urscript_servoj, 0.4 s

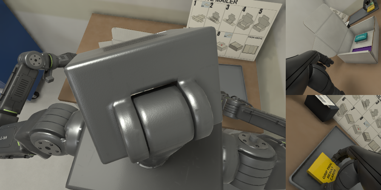R joints 44 75 -90 122 10 -46 82, 395 -290 830, 0 0 -100, 100 4 0, 51, tips 13 8 104, 20 72 106, 6 71 105, -8 35 48, -18 34 43. L joints -25 55 26 114 91 -63 -44, 398 367 954, 12 -12 -98, -70 69 -17, 81, tips 13 7 104, 17 -86 105, 4 -87 105, -11 -86 103, -23 -86 87. Torso joints 782. Base. Camera 3 9 1652, 41 6 -91, 16 -99 1
servoj([0.7696, 1.3104, -1.5717, 2.1333, 0.1667, -0.8088, 1.4283]) # right
rq_move(95) # right
set_thumb([0.013, 0.008, 0.104]) # right
set_index([0.020, 0.072, 0.106]) # right
set_middle([0.006, 0.071, 0.105]) # right
set_ring([-0.008, 0.035, 0.048]) # right
set_little([-0.018, 0.034, 0.043]) # right
servoj([-0.4331, 0.9603, 0.4476, 1.9815, 1.5826, -1.0962, -0.7740]) # left
rq_move(0) # left
set_thumb([0.013, 0.007, 0.104]) # left
set_index([0.017, -0.086, 0.105]) # left
set_middle([0.004, -0.087, 0.105]) # left
set_ring([-0.011, -0.086, 0.103]) # left
set_little([-0.023, -0.086, 0.087]) # left
set_torso([0.782])
set_base([0.000, 0.000, 0.0000])

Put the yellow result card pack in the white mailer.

servoj([0.9062, 1.3875, -1.5008, 2.3105, 0.4387, -0.8769, 1.1702]) # right
rq_move(142) # right
set_thumb([0.015, 0.031, 0.100]) # right
set_index([0.019, 0.061, 0.105]) # right
set_middle([0.005, 0.059, 0.103]) # right
set_ring([-0.008, 0.035, 0.047]) # right
set_little([-0.018, 0.035, 0.043]) # right
servoj([-0.4321, 0.9607, 0.4465, 1.9807, 1.5824, -1.0959, -0.7742]) # left
rq_move(2) # left
set_thumb([0.012, 0.007, 0.104]) # left
set_ring([-0.011, -0.086, 0.102]) # left
